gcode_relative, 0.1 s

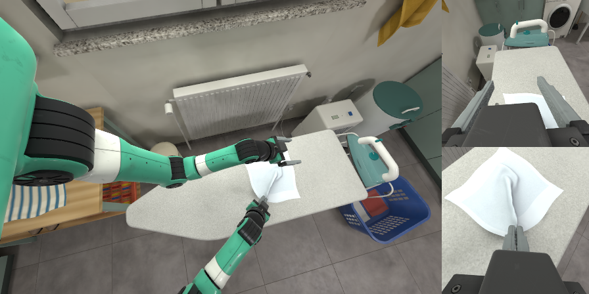R 409 58 924, 52 33 -79, 53 -85 0, 2. L 535 200 1084, 84 0 -54, 0 -100 0, 80. Base. Head 76 69. Camera 213 54 1685, 9 35 -93, 97 -24 0

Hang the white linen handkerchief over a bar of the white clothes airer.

T1 G91 G1 X6.7 Y-8.5 Z16.6 A1.1 B-1.7 C-1.4 S0.7
